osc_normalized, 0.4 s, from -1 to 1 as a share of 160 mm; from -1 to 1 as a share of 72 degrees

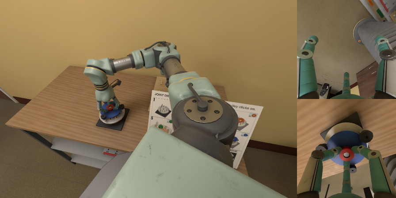R 461 -315 98, 0 -1 -100, -79 61 0, 29, tips 0 -22 146, 20 11 146, -19 12 146. L 346 292 384, 0 0 -100, 0 -100 0, 142, tips 0 82 147, 71 -41 147, -71 -41 147. Base. Head -58 48. Camera 67 -67 632, 35 -57 -74, -85 -53 0

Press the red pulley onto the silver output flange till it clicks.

[0.002, 0.001, -0.049, 0.000, 0.000, 0.000, 0.81, 0.000, 0.000, 0.000, 0.000, 0.000, 0.000, 0.000, 0.000, 0.000, -0.005, 0.004, 0.000, 0.000, 0.000, 0.000, -1.00, 0.000, 0.000, 0.000, 0.000, 0.000, 0.000, 0.000, 0.000, 0.000, 0.000, 0.000, 0.000, 0.000, 0.000]
